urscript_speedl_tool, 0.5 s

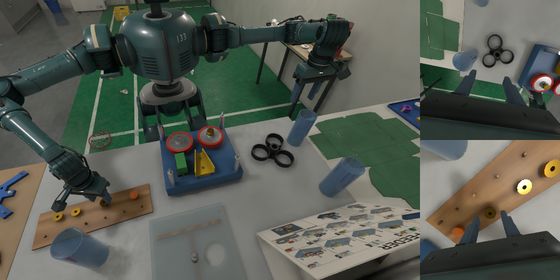R -379 641 277, 0 100 0, -100 0 9, 46. L 329 401 546, 0 100 0, -97 0 -26, 60. Base. Camera 693, 1 76 65, 100 -1 0

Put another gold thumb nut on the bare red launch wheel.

speedl(in_tool([0.001, 0.000, 0.038, 0.00, 0.00, 0.00]), a=5) # right
rq_move(148) # right
speedl(in_tool([0.000, 0.000, 0.000, 0.00, 0.00, 0.00]), a=5) # left
rq_move(117) # left
set_base([0.000, 0.000, 0.000])
